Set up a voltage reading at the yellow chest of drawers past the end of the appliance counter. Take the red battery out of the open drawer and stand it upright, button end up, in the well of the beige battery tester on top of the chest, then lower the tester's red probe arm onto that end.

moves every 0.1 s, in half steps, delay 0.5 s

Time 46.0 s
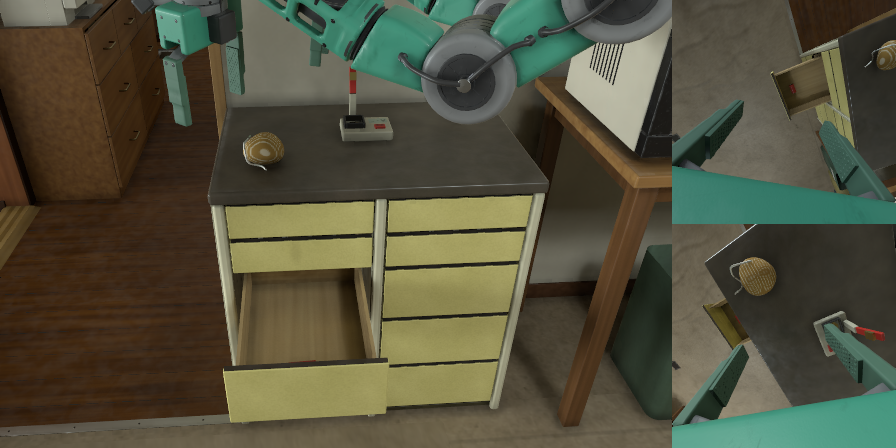C533 R490597557490599493512508599104e573565517 L455580450498600508552494585104e538554414

hold
B501503500
B504512500
B508524500
B512537500
B516547500
B519554501
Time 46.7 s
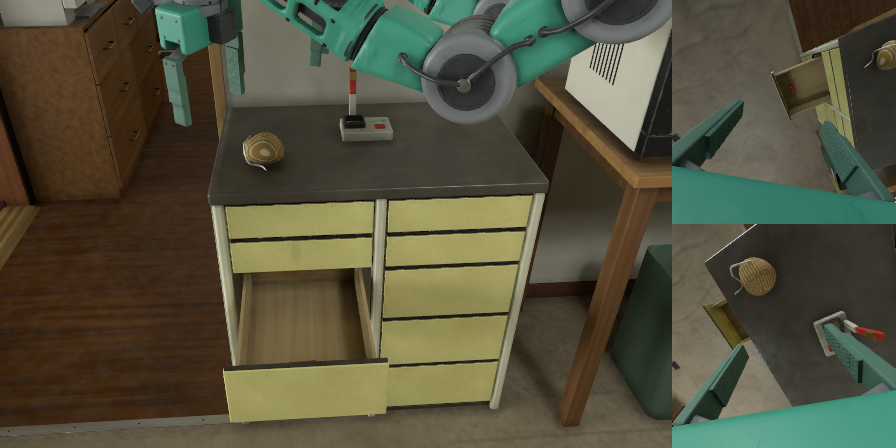C533 R490597557490599493512508599104e573565517 L455580450498600508552494585104e538554414

B520559501
B521563500
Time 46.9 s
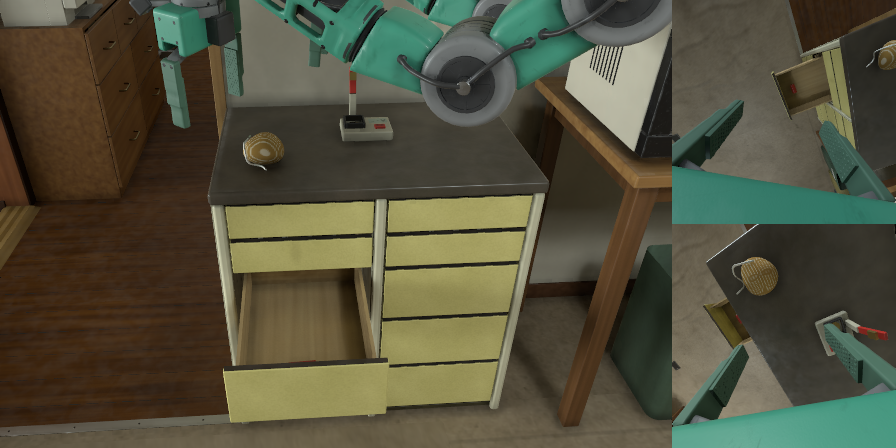C533 R489597555490599493512508599104e573565515 L454580447498600508552494585104e537554412

B521562500
B520559500
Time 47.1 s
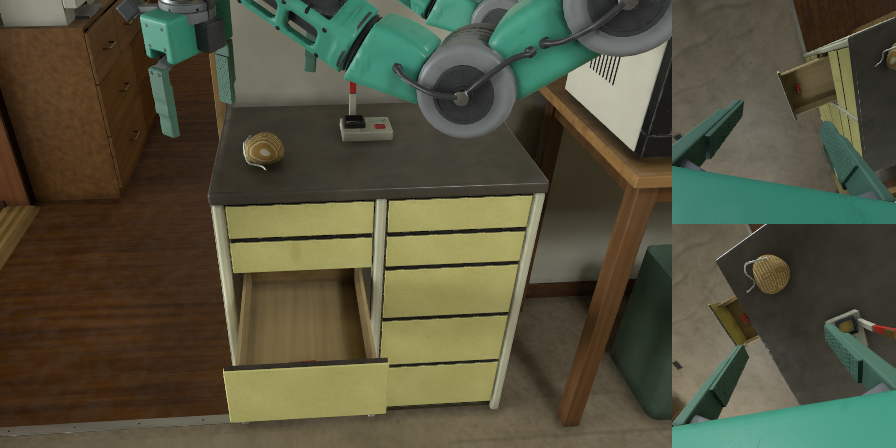C533 R487597546490599493512508599104e571565508 L452580439498600508552494585104e535554405

B518554500
B515547500
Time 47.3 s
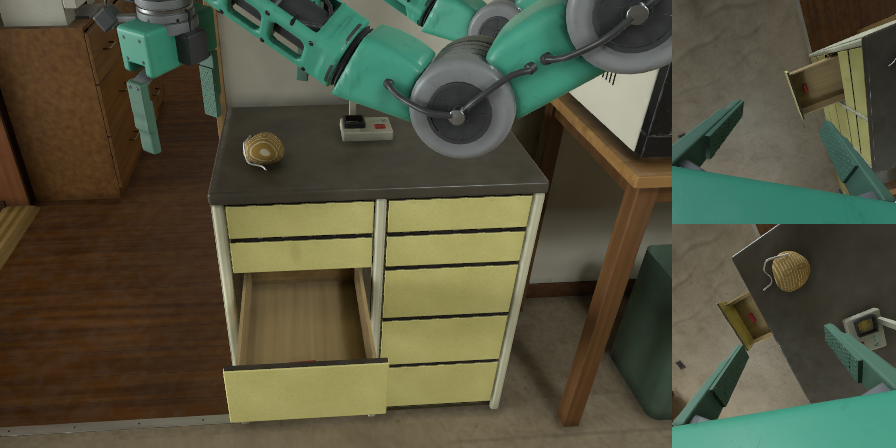C533 R483597534490599493512508599104e568565497 L449580426498600508552494585104e532554393

B512536500
B509525500
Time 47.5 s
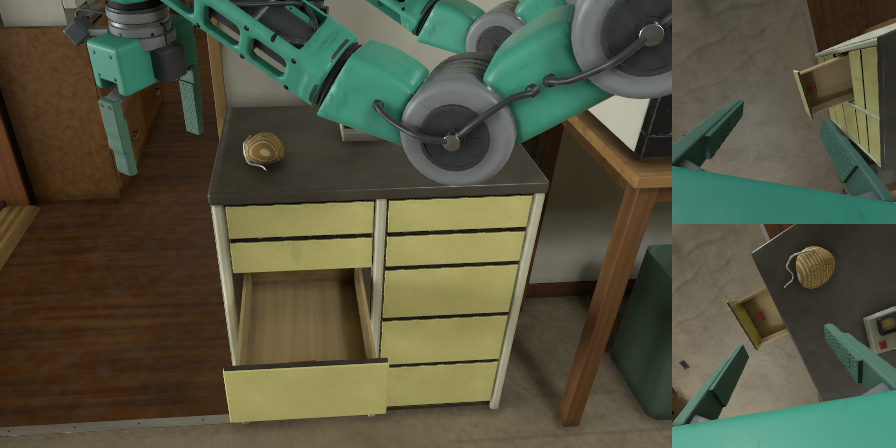C533 R480597520491599493512508599104e564565483 L445580412498600508552494585104e529554380

B505513500
hold
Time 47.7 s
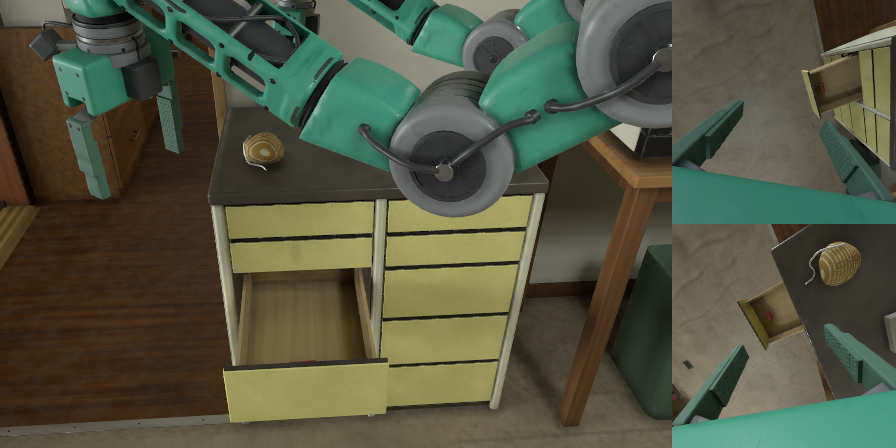C533 R476597507490599493512508599104e561565470 L442580399498600508552494585104e525554366

hold
hold
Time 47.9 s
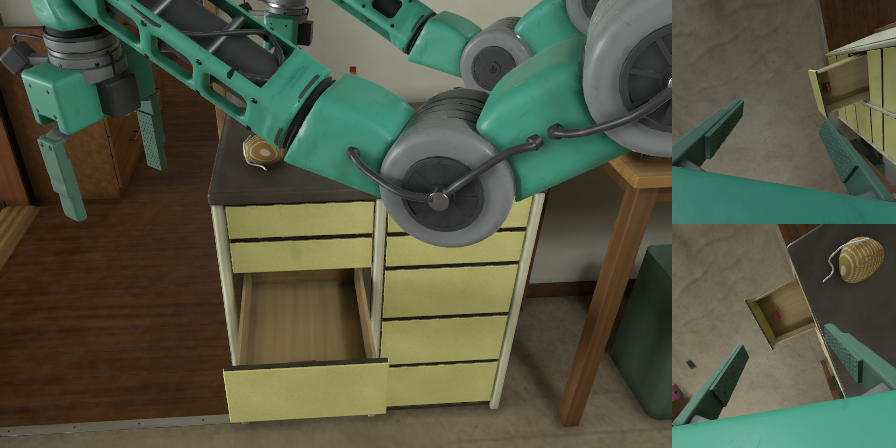C533 R474597497490599493512508599104e558565459 L440580390498600508552494585104e523554356

hold
hold
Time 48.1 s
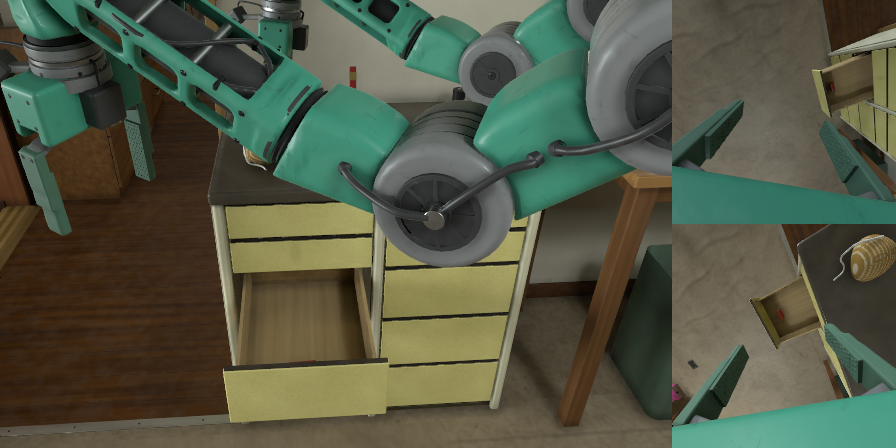C533 R473597492490599493512508599104e557565453 L438580385498600508552494585104e521554350

hold
R501520494500498498460
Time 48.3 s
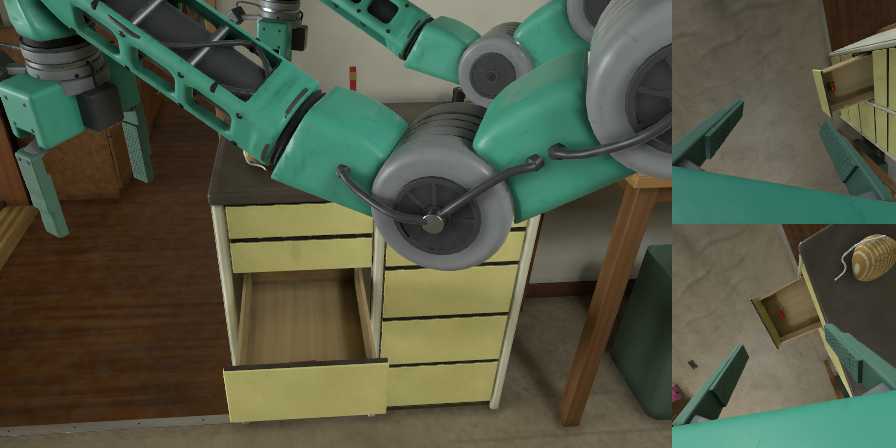C533 R473597492491599493512508599104e556565452 L438580385498600508552494585104e521554348

R502540486501496496460
R505564475501494494460
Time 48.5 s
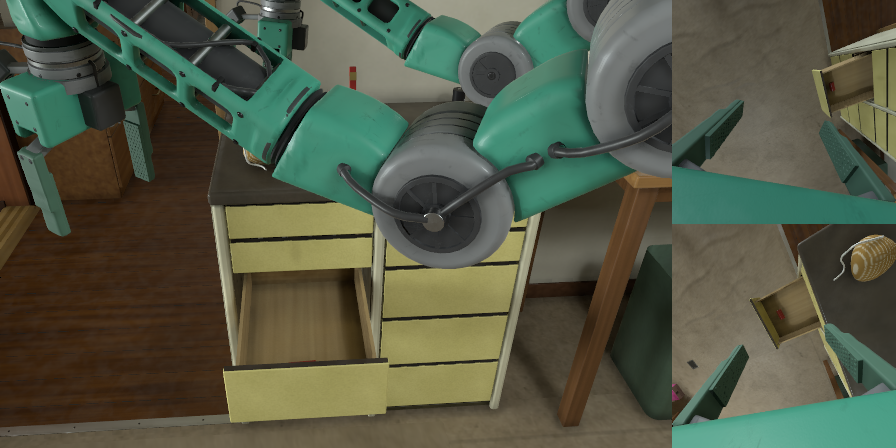C533 R473597492490599493512508599104e556565452 L438580385498600508552494585104e521554349

R506576471501494492500
R508592467503492490500
R506598465503490490460
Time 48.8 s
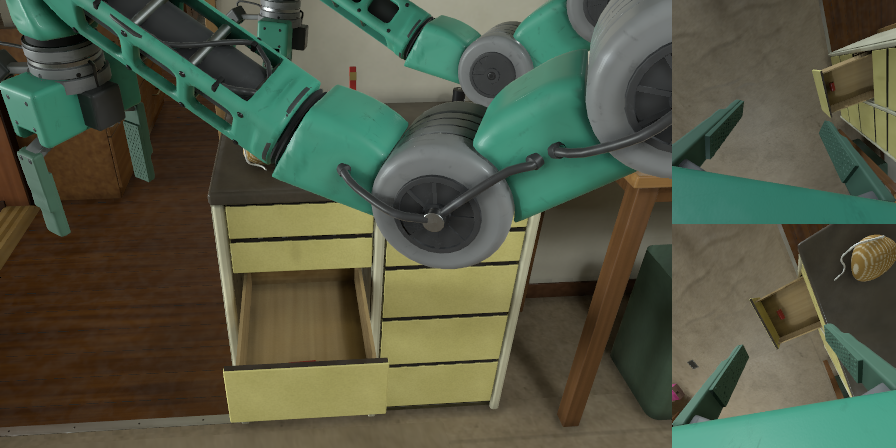C533 R473597492490599493512508599104e556565452 L438580385498600508552494585104e521554349

R505604463503490490462
R505604463503492490500
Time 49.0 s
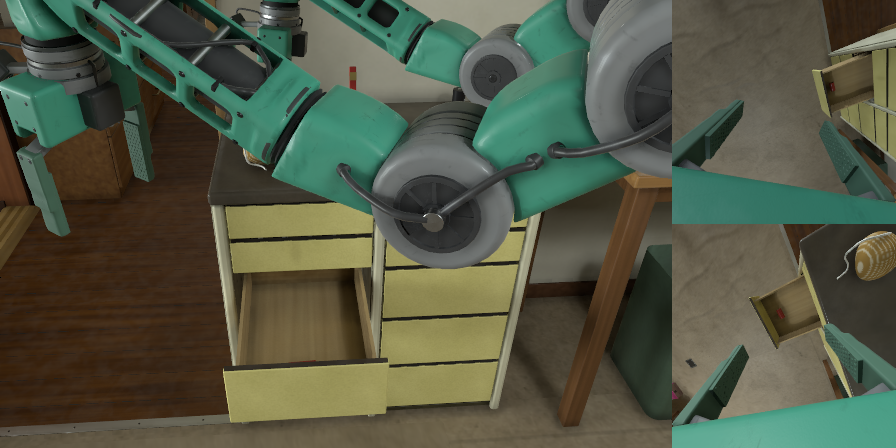C533 R473601491492599493511508599104e557567452 L438580385498600508552494585104e521554349

R507604463503492490500
R507604463505490489500
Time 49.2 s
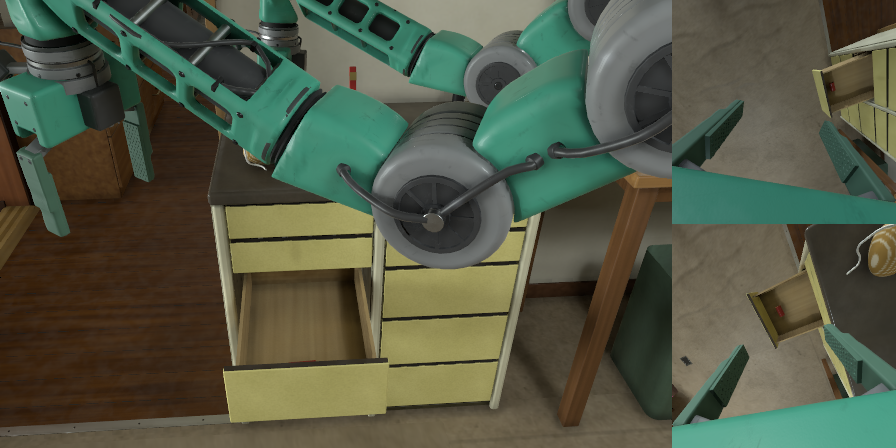C533 R474609488495600493509507599100e558569450 L438580385498600508552494585104e521554349

R507602463505490489500
R506600465503490492500
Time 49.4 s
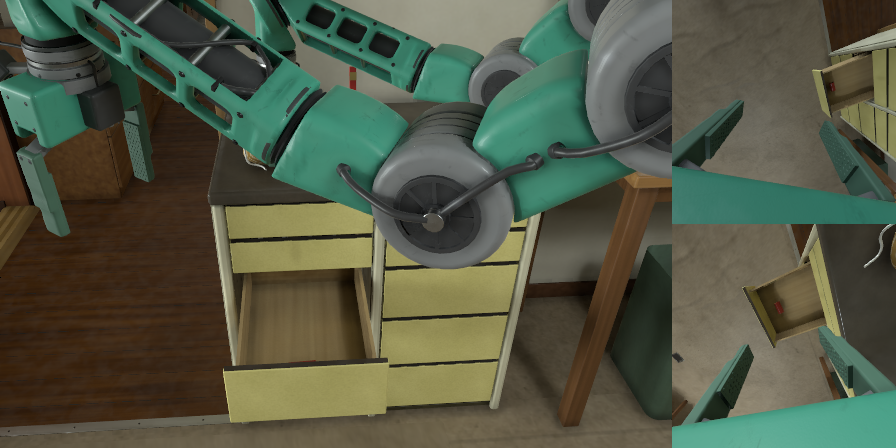C533 R474619484500600494505506600084e560571449 L438580385498600508552494585104e521554349

R506592469503492492500
R505580473503494494500
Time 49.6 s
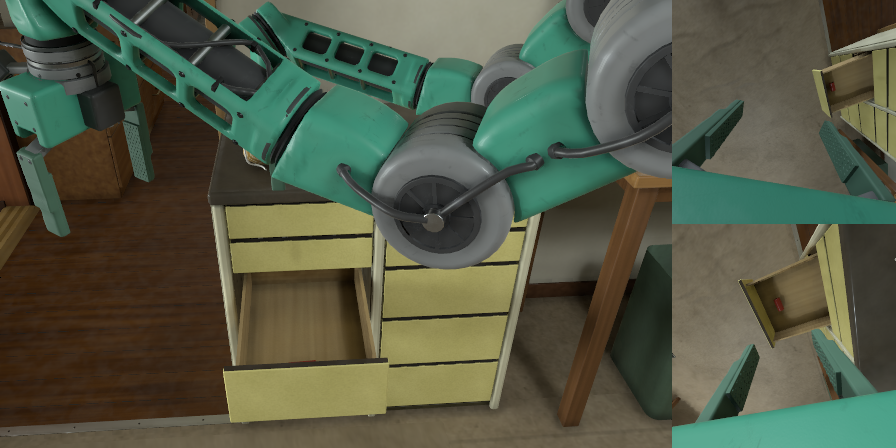C533 R475631480504600495503505600066e560573448 L438580385498600508552494585104e521554349

R503562477503494496500
R504544483501496496500
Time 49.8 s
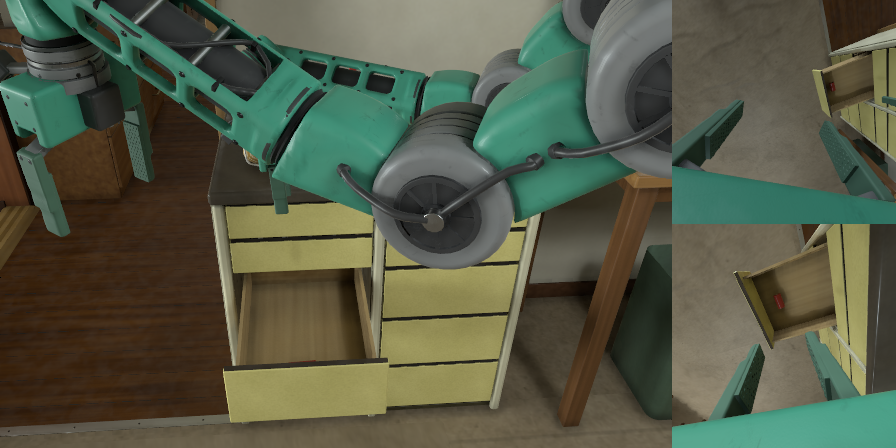C533 R476642476509600497499503600054e560574448 L438580385498600508552494585104e521554349

R501524492
R500508498
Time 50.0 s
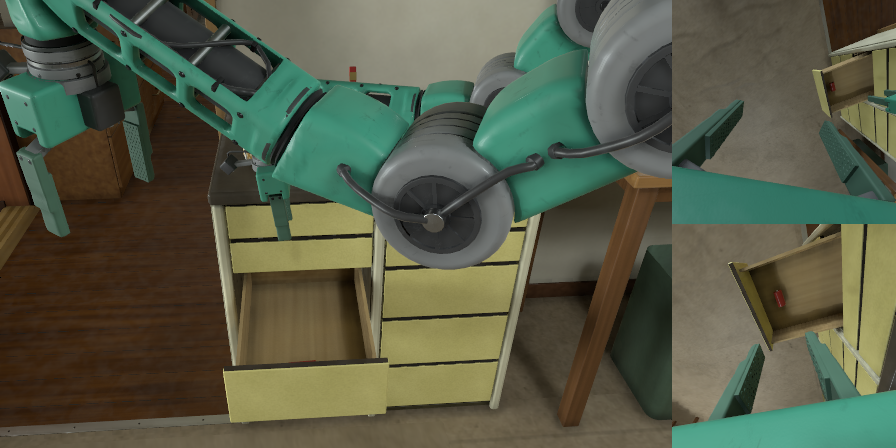C533 R476652473513599499496502600054e558575448 L438580385498600508552494585104e521554349

hold
hold
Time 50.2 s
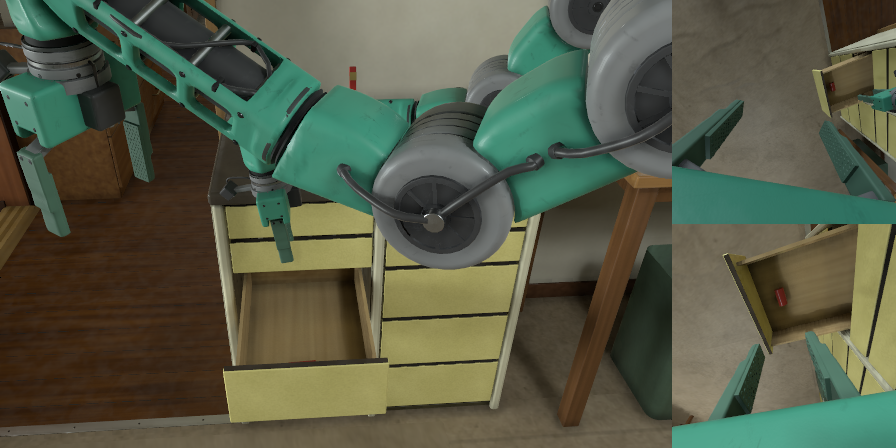C533 R477661470516599500493501600054e556576448 L438580385498600508552494585104e521554349

hold
hold
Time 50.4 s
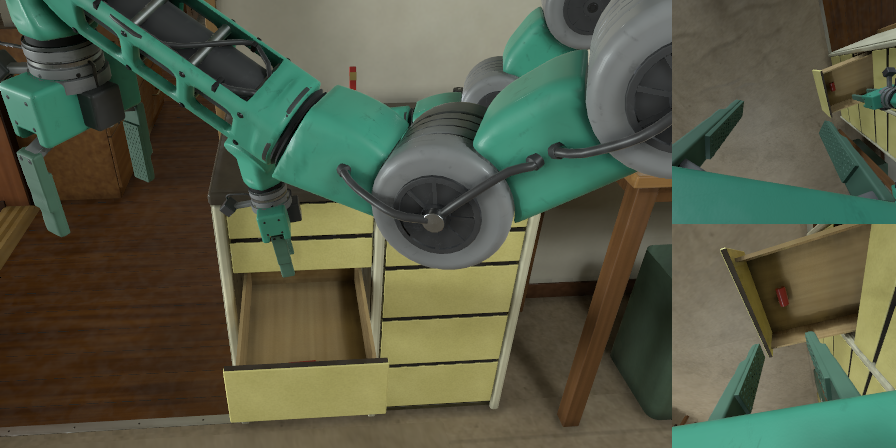C533 R478666468518598501492500600054e555576447 L438580385498600508552494585104e521554349

R500506500e502506500 L500506500e500506500
R500518500e502516500 L500518500e500518500
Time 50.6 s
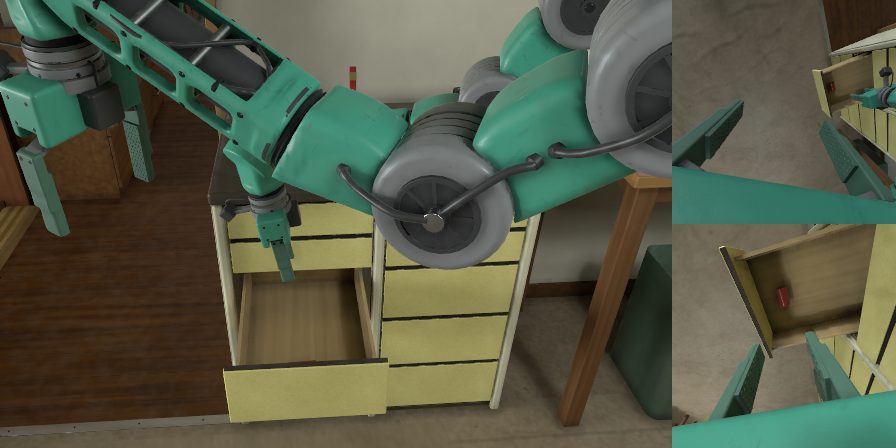C533 R477667467518598501492500600054e554576448 L438580385498600508552494585104e521554349

R500530500e500530500 L500532500e500532500
R500542500e500542500 L500542500e500542500
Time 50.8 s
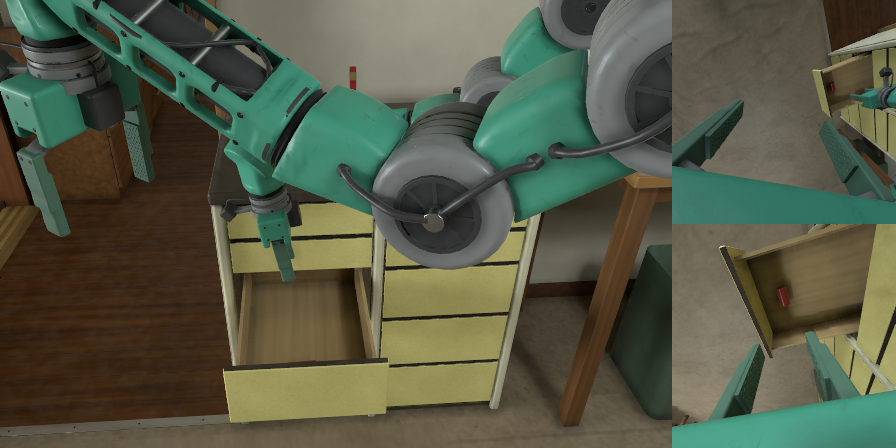C533 R478667467518598501492500600054e555576447 L438580385498600508552494585104e521554349

R500550500e500546500 L500550500e502546500
R500556500e498544500 L500556500e504548500
R500550500e500542500 L500550500e502546500
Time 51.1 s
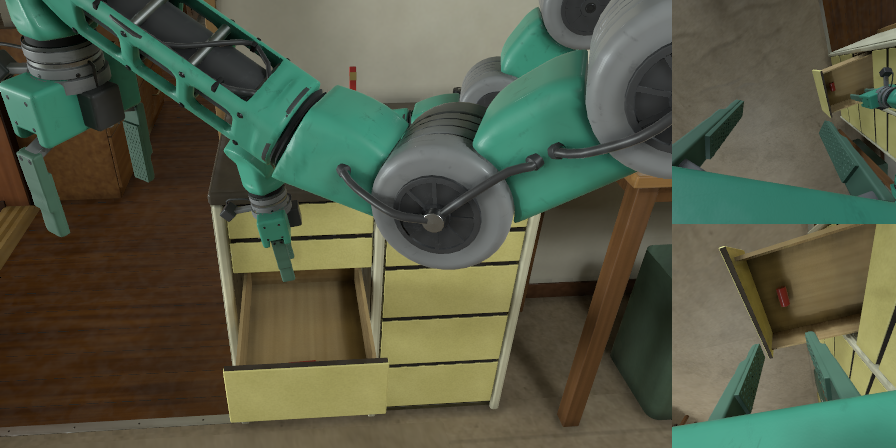C533 R477668467517598501492500600054e555577447 L438580385498600508552494585104e521554349

R500544500e502544500 L500544500e500544500
R500542500e502544500 L500542500e500544500
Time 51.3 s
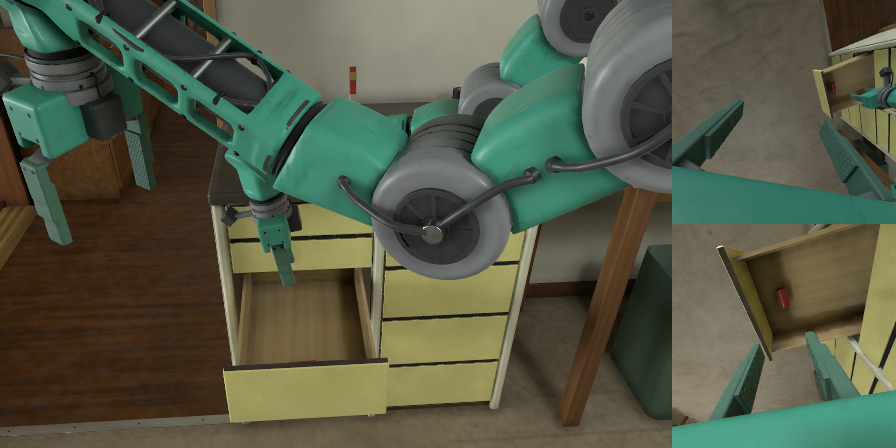C533 R478671467517598501492500600054e555580447 L438584385498600508552494585104e521557349

R500542500e502542500 L500542500e500542500
R500544500e502542500 L500542500e500542500
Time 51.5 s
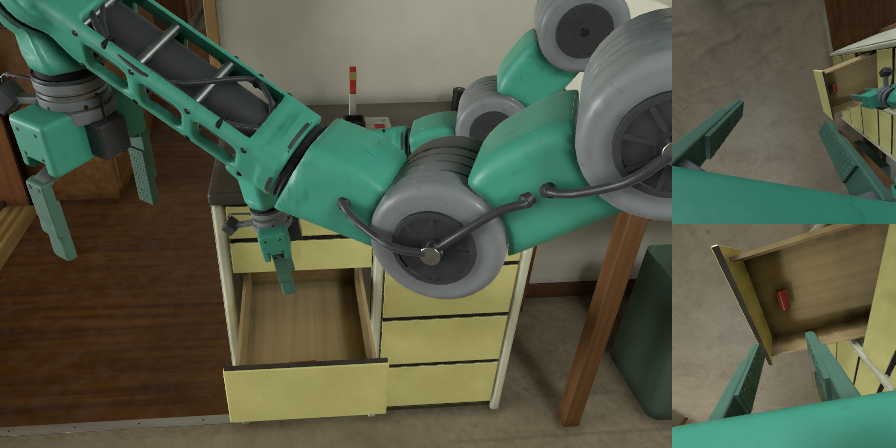C533 R478676467518598501492500600054e554585448 L438589385498600508552494585104e521562349

R500544500e500542500 L500542500e500542500
R500542500e502542500 L500542500e500542500
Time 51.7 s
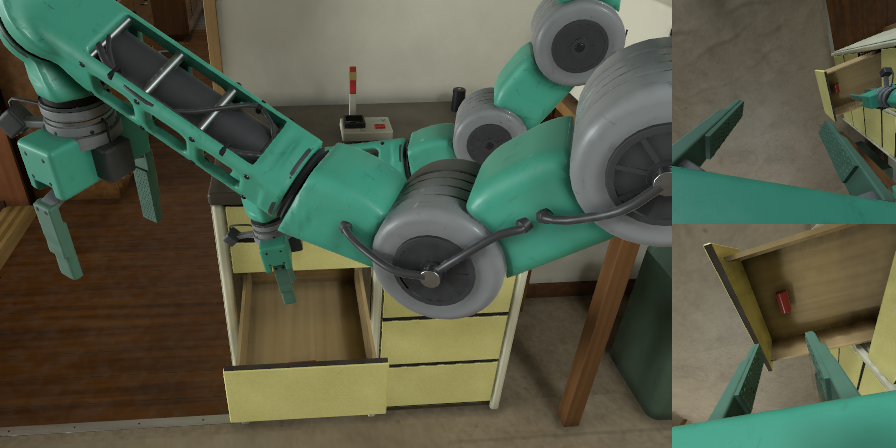C533 R478682467518598501492500600054e554589448 L438594385498600508552494585104e521567348

R500540500e502542500 L500542500e500542500
R500540500e502542500 L500540500e500542500
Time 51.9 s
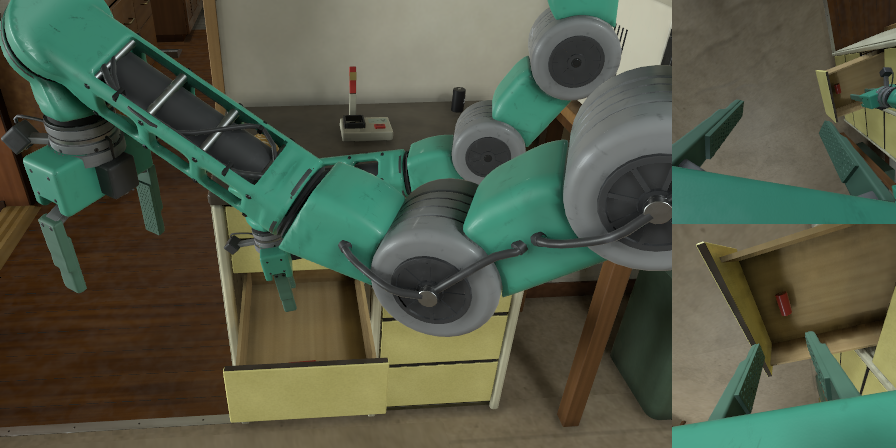C533 R477686467517598501492500600054e554594448 L438599385498600508552494585104e521572348

R500542500e502542500 L500542500e500542500
R500542500e502542500 L500542500e500542500
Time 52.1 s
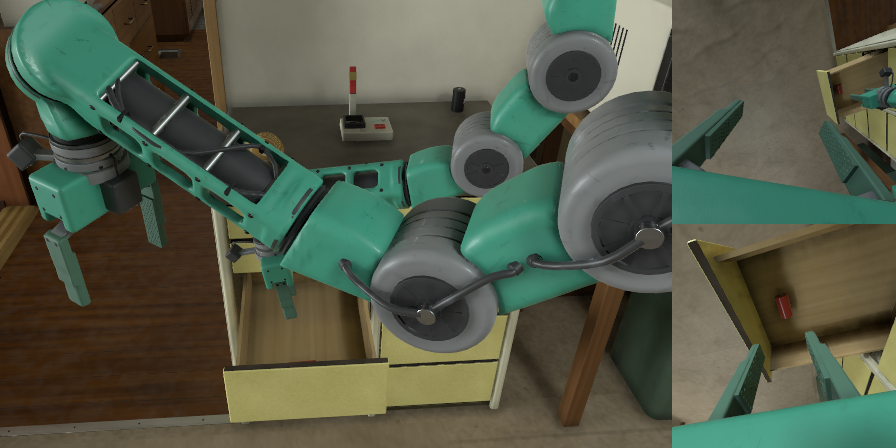C533 R478691467518598501492500600054e554598448 L438603385498600508552494585104e521576348

R500540500e502542500 L500542500e500542500
R498534500e502540500 L500534500e498540500
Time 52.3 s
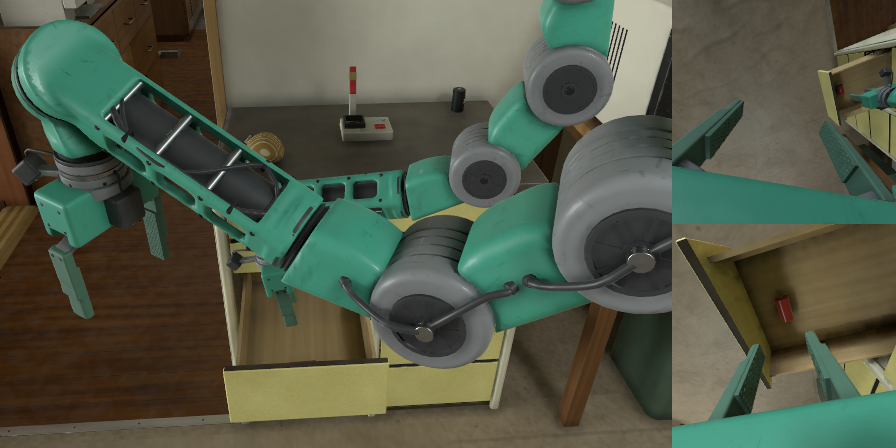C533 R478695467518598501492500600054e554603448 L438608385498600508552494585104e521580348

R500528500e504538500 L500526500e496536502
R500514500e504524500 L500514500e496520500
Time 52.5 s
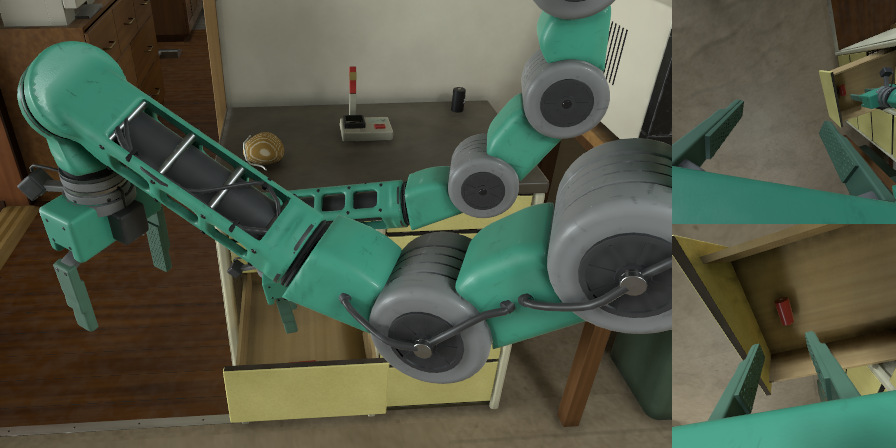C533 R478700467517598501492500600054e554607448 L438612385498600508552494585104e521585348

R500504500
hold
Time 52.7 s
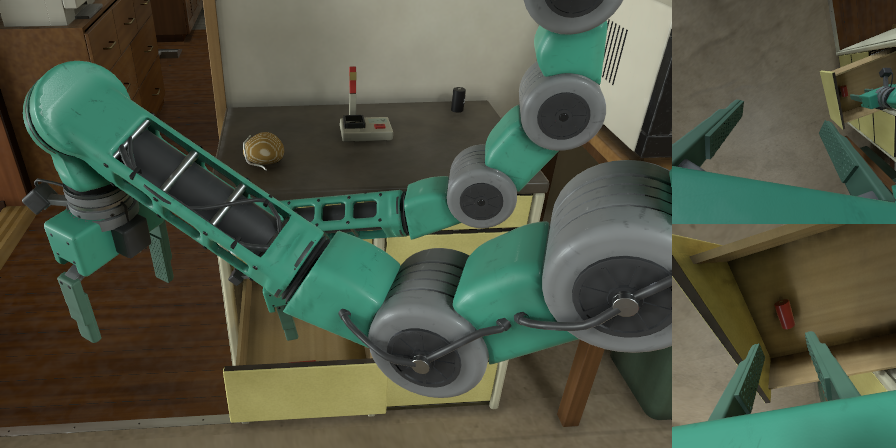C533 R478704467518598501492500600054e554612448 L438617385498600508552494585104e521589348

hold
hold
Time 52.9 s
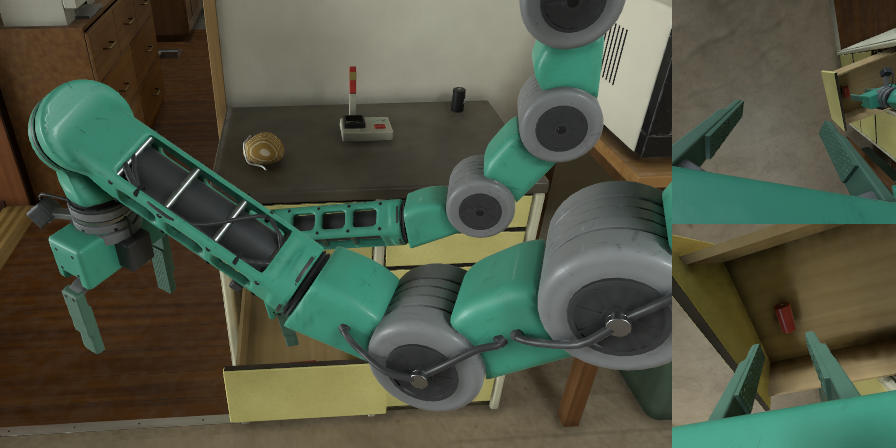C533 R477708468517598501492500600054e554616448 L438621385498600508552494585104e521594348

R502506500
R500524502500498500500
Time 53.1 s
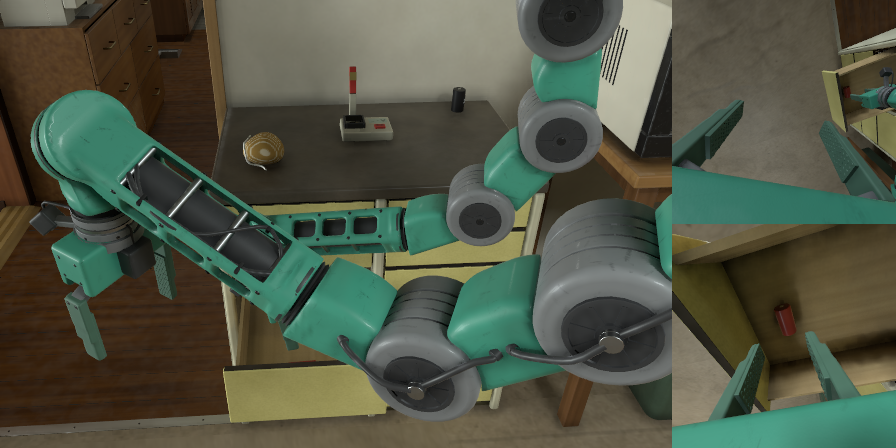C533 R478710467518598501491500600054e555619447 L438623385498600508552494585104e521596349

R500548504
R501570506500496502500
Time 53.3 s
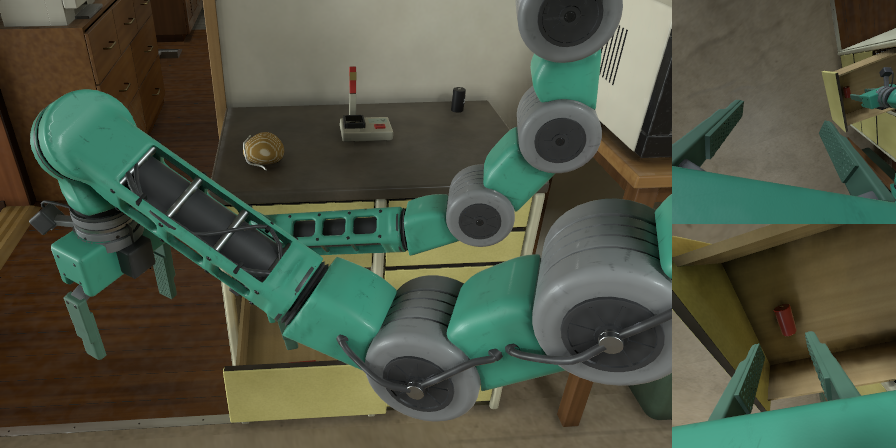C533 R477709468517598501492500600054e555619447 L438622385498600508552494585104e521596349

R503580506
R508580503
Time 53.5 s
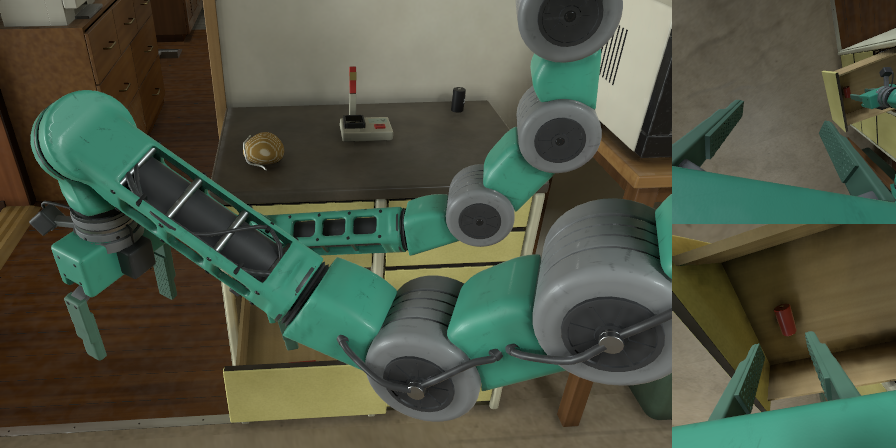C533 R478710467518598501492500600054e555619447 L438622385498600508552494585104e521596349

R510568503
R508550501
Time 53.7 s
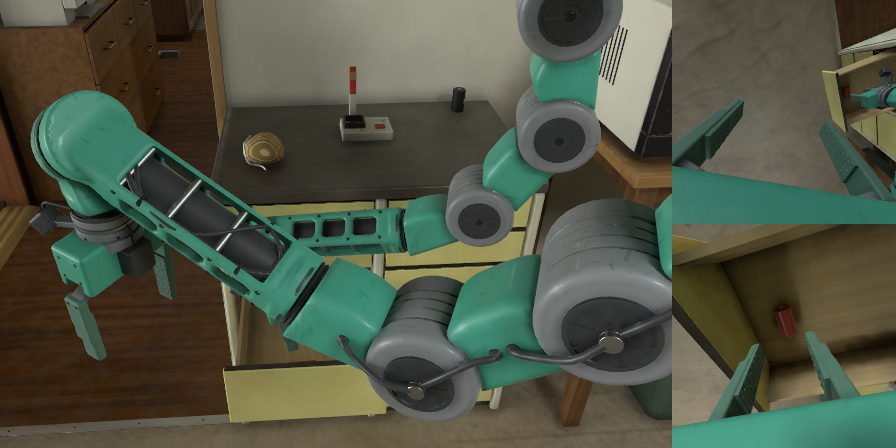C533 R478712468518598501491500600054e554619448 L438622385498600508552494585104e521596349

R506538501
R502524502
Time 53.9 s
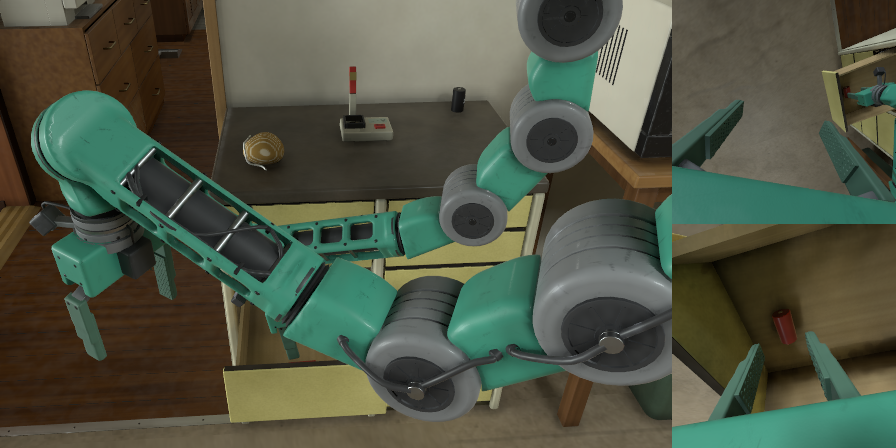C533 R478719468517598501490500599054e552619448 L438622385498600508552494585104e521596349

R502514500
R502506500
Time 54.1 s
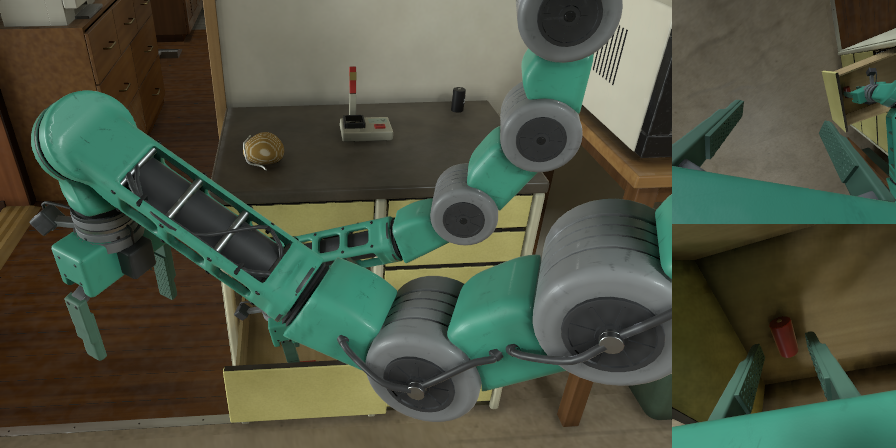C533 R478727469517598502489500599054e548619449 L438622385498600508552494585104e521596349

L500500500
hold
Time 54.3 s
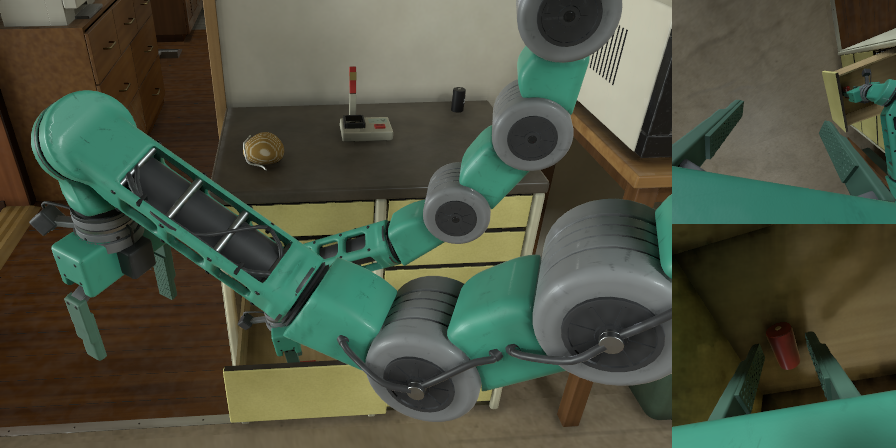C533 R480733469517598502489500599054e546619450 L438622385498600508552494585104e521596349

hold
R498500500502500500460
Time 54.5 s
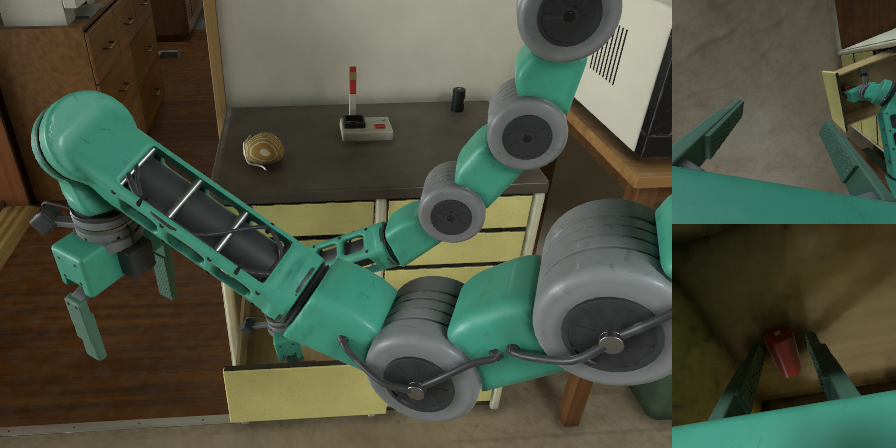C533 R480736469517599502489500599054e544619450 L438622385498600508552494585104e521596349

R500500500502500500460
R500500500500500500460
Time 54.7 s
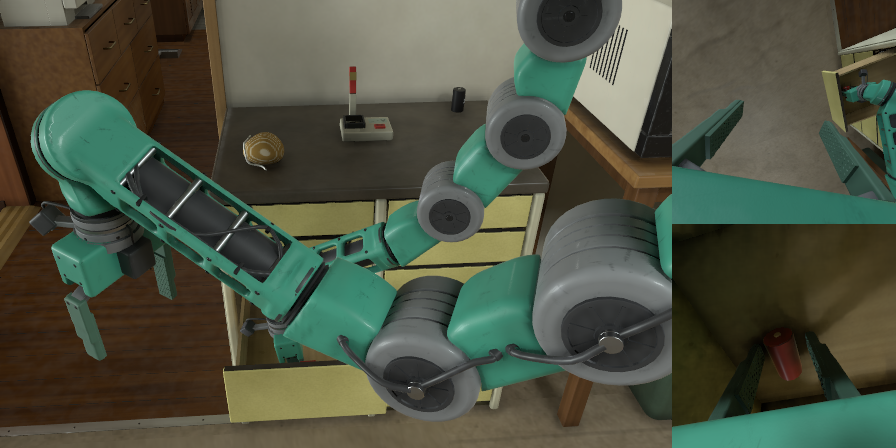C533 R480737469517599502489500599054e544619450 L438622385498600508552494585104e521596349

hold
R500500500500500500460
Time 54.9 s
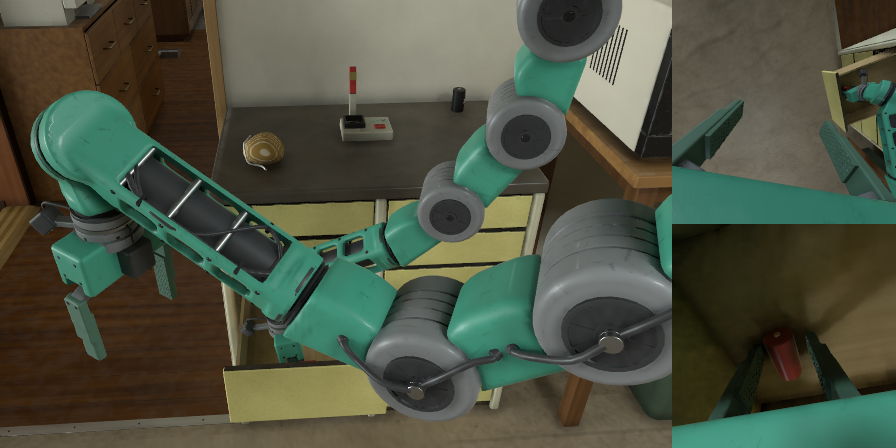C533 R480737469517599502489500599054e544619450 L438622385498600508552494585104e521596349

R500500500500500500460
R500500500500500500465
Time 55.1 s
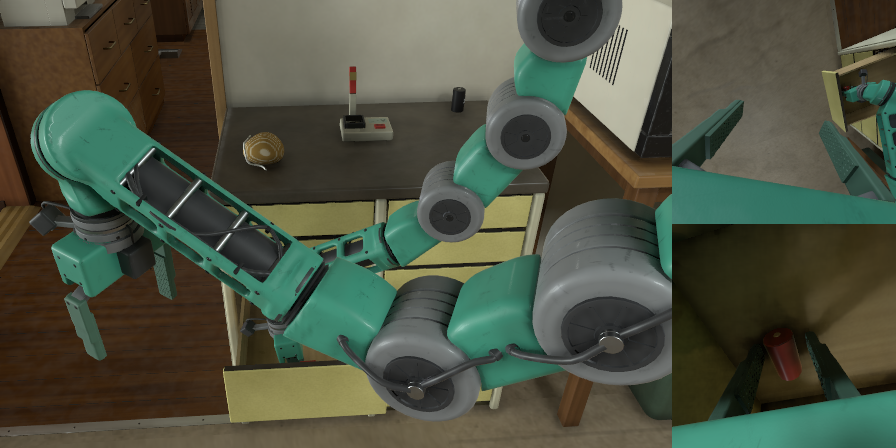C533 R480737469517599502489499599054e544619450 L438622385498600508552494585104e521596349

hold
hold
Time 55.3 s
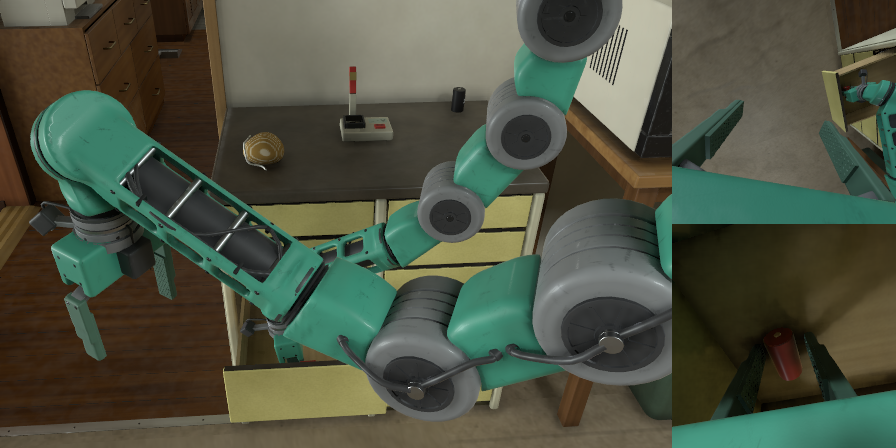C533 R480737469517599502489500599048e544619450 L438622385498600508552494585104e521596349

hold
R500498500
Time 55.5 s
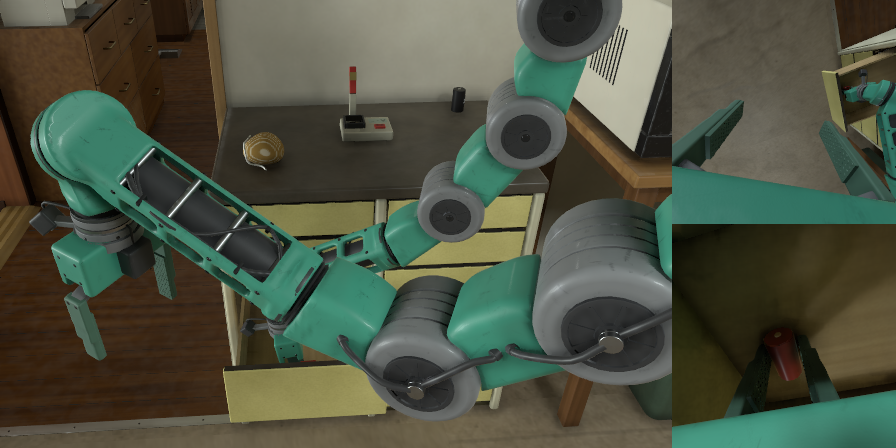C533 R480737469517599502489499599033e544619450 L438622385498600508552494585104e521596349

R498480498
R494456499
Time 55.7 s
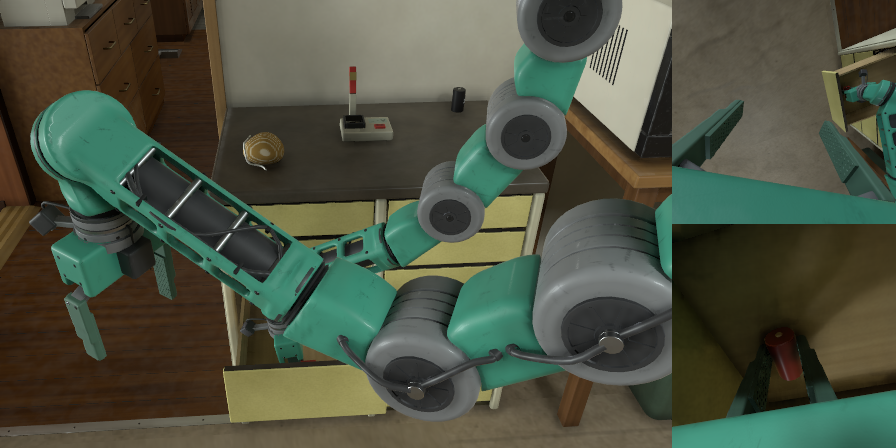C533 R480737469517599502489500599032e544619450 L438622385498600508552494585104e521596349

R492434499500502502500
R492416499499504504500
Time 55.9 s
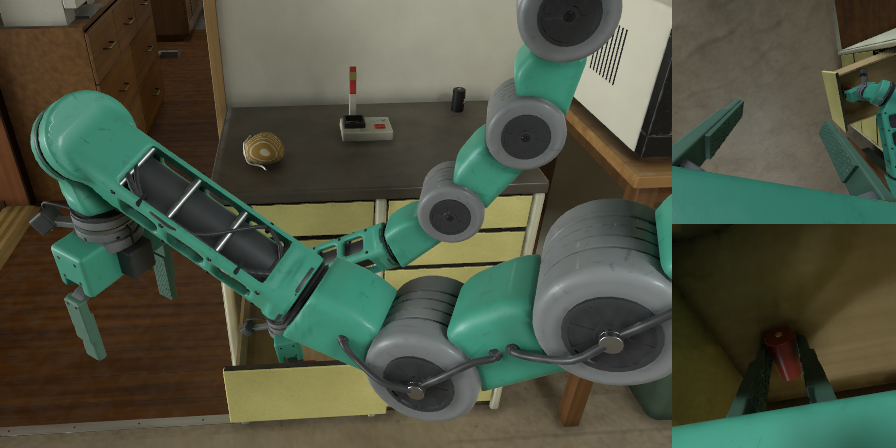C533 R480737469517599502489500599032e544619450 L438622385498600508552494585104e521596349

R494402499499510508500
R494392501499514512500
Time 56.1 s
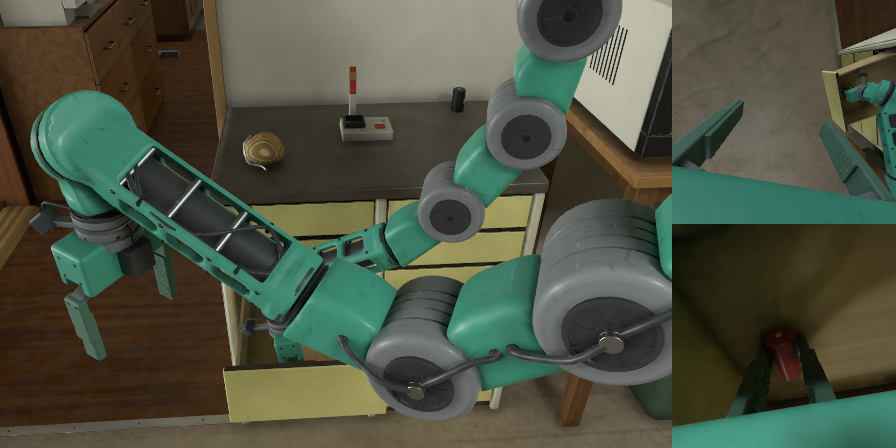C533 R480736469517599502489500599032e544619450 L438622385498600508552494585104e521596349

R496390502500518516500
R494388503499522520500
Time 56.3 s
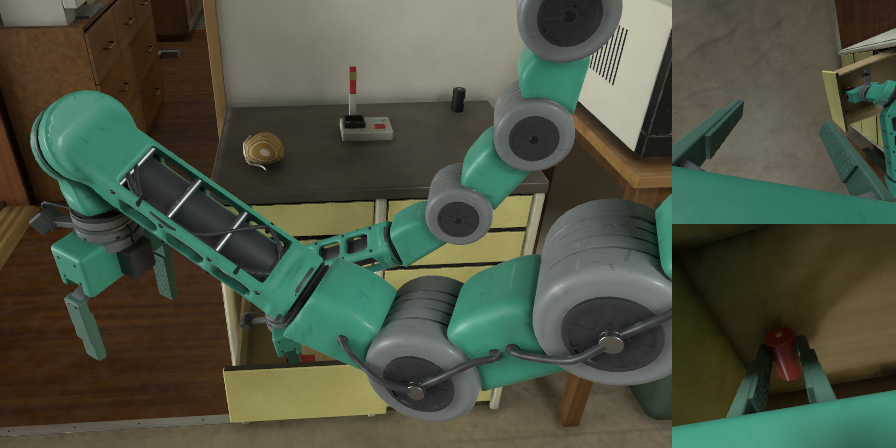C533 R479731469516599502489499599032e547619449 L438622385498600508552494585104e521596349

R495398507501524522500
R493408509501528524500
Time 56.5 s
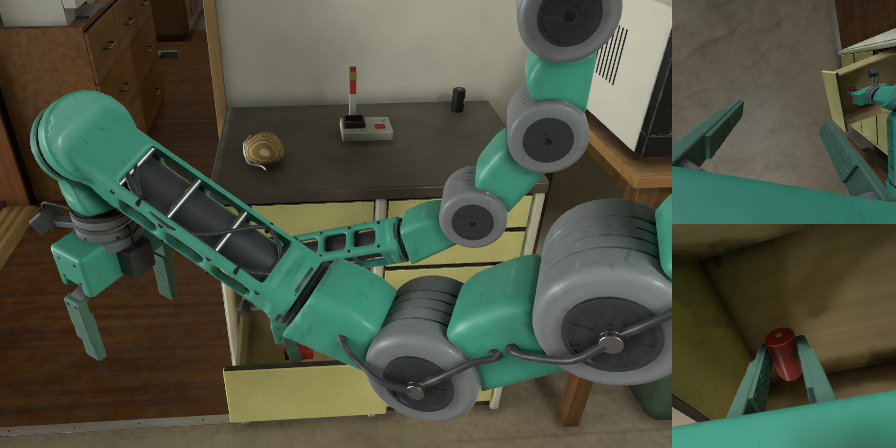C533 R478721468514599502491500600032e552620448 L438622385498600508552494585104e521596349

R493422511503528526500
R494428513505528528500
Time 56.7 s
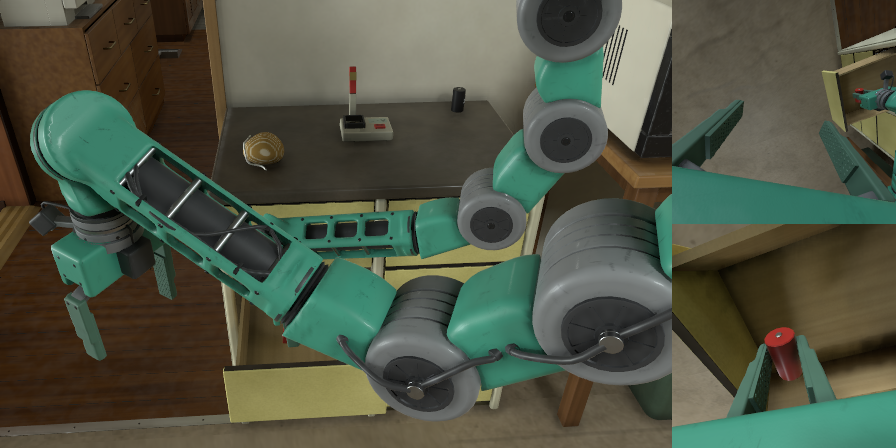C533 R478710469508600501497499600032e559620447 L438622385498600508552494585104e521596349

R496434515507528527500
R496436517509528527500
